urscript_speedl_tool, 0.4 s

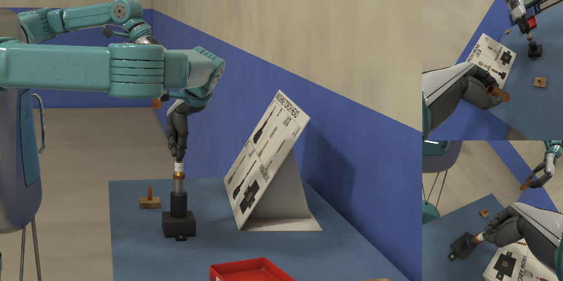R -64 356 1501, 0 100 0, -36 0 93, 2, tips 16 37 124, 24 55 125, 6 53 125. L -138 266 1831, 0 100 1, -87 0 49, 18, tips 15 -30 124, 24 -63 125, 7 -63 124. Base. Camera 545, 0 22 98, 100 -2 0

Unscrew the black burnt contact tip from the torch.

speedl(in_tool([0.000, 0.001, -0.003, 0.00, 0.00, -1.95]), a=5) # right
rq_move(255) # right
set_thumb([-0.003, -0.006, 0.000]) # right
set_index([0.002, 0.003, 0.000]) # right
set_middle([0.000, 0.002, 0.000]) # right
speedl(in_tool([0.000, 0.000, 0.000, 0.00, 0.00, 0.00]), a=5) # left
rq_move(247) # left
set_thumb([0.000, 0.000, 0.000]) # left
set_index([0.000, 0.000, 0.000]) # left
set_middle([0.000, 0.000, 0.000]) # left
set_base([0.000, 0.000, 0.000])
